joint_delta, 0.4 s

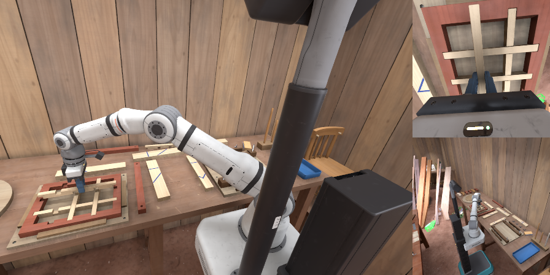R joints -58 58 56 0 67 147, 442 601 61, 0 -1 -100, -100 -1 0, 15. Torso joints 500. Base. Camera -291 395 626, 83 -35 -43, -35 -93 9

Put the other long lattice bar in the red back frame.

R500503502501492498493 B500500500
